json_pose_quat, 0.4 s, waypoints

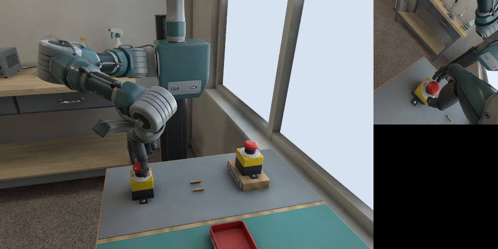R 476 -180 89, 0 1 -100, -97 -23 0, 48, tips 15 15 124, 24 78 125, 6 78 126, -10 41 66, -22 39 60. Base. Camera 1019 -175 465, -88 19 -44, 22 98 0
{"arm": {"position": [0.476, -0.180, 0.089], "rotation": [0.003, -0.785, 0.620, 0.003], "gripper": 0.048, "thumb": [0.015, 0.015, 0.124], "index": [0.024, 0.078, 0.125], "middle": [0.006, 0.078, 0.126], "ring": [-0.010, 0.041, 0.066], "little": [-0.022, 0.039, 0.060]}, "base": [0.000, 0.000, 0.000]}

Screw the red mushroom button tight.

{"arm": {"position": [0.476, -0.181, 0.089], "rotation": [-0.002, -0.839, 0.545, 0.002], "middle": [0.006, 0.078, 0.125], "ring": [-0.010, 0.041, 0.065], "little": [-0.021, 0.039, 0.059]}}
